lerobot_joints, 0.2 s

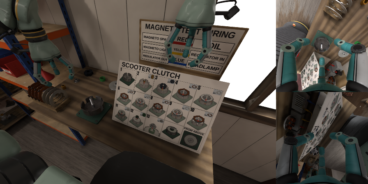R joints 127 3 -93 67 -101 128 24, 467 34 347, 0 0 -100, -100 6 0, 50, tips 0 -33 147, 28 16 147, -29 16 146. L joints 145 81 -118 105 -136 149 23, 346 494 231, 0 0 -100, 51 86 0, 74, tips 0 45 146, 39 -23 147, -39 -22 147. Torso joints 305. Base. Head 23 42. Camera 102 36 507, 69 29 -67, 38 -92 0
{"right_j1.pos": 126.9, "right_j2.pos": 3.1, "right_j3.pos": -93.3, "right_j4.pos": 67.4, "right_j5.pos": -101.3, "right_j6.pos": 128.2, "right_j7.pos": 24.4, "right_grip.pos": 35, "right_thumb_x.pos": 0.0, "right_thumb_y.pos": -33.5, "right_thumb_z.pos": 146.6, "right_index_x.pos": 28.4, "right_index_y.pos": 16.4, "right_index_z.pos": 146.6, "right_middle_x.pos": -28.8, "right_middle_y.pos": 16.3, "right_middle_z.pos": 146.4, "left_j1.pos": 145.0, "left_j2.pos": 80.6, "left_j3.pos": -117.9, "left_j4.pos": 104.6, "left_j5.pos": -136.0, "left_j6.pos": 149.4, "left_j7.pos": 23.0, "left_grip.pos": 52, "left_thumb_x.pos": 0.0, "left_thumb_y.pos": 45.0, "left_thumb_z.pos": 146.2, "left_index_x.pos": 39.3, "left_index_y.pos": -22.6, "left_index_z.pos": 146.9, "left_middle_x.pos": -39.0, "left_middle_y.pos": -22.4, "left_middle_z.pos": 147.0, "t1.pos": 305.0, "forward.pos": 0.0, "left.pos": 0.0, "turn_left.pos": 0.0, "pan.pos": 22.6, "tilt.pos": 41.7}

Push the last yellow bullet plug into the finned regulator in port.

{"right_j1.pos": 129.8, "right_j2.pos": 8.7, "right_j3.pos": -91.2, "right_j4.pos": 75.9, "right_j5.pos": -99.6, "right_j6.pos": 130.1, "right_j7.pos": 27.4, "right_grip.pos": 35, "right_thumb_x.pos": 0.0, "right_thumb_y.pos": -34.1, "right_thumb_z.pos": 146.5, "right_index_x.pos": 29.0, "right_index_y.pos": 16.6, "right_index_z.pos": 146.6, "right_middle_x.pos": -28.4, "right_middle_y.pos": 16.2, "right_middle_z.pos": 146.3, "left_j1.pos": 145.0, "left_j2.pos": 80.6, "left_j3.pos": -117.9, "left_j4.pos": 104.4, "left_j5.pos": -136.0, "left_j6.pos": 149.3, "left_j7.pos": 22.9, "left_grip.pos": 52, "left_thumb_x.pos": 0.0, "left_thumb_y.pos": 45.1, "left_thumb_z.pos": 146.2, "left_index_x.pos": 39.2, "left_index_y.pos": -22.6, "left_index_z.pos": 147.0, "left_middle_x.pos": -38.9, "left_middle_y.pos": -22.5, "left_middle_z.pos": 147.0, "t1.pos": 304.9, "forward.pos": -0.1, "left.pos": 0.0, "turn_left.pos": 0.0, "pan.pos": 22.5, "tilt.pos": 41.7}
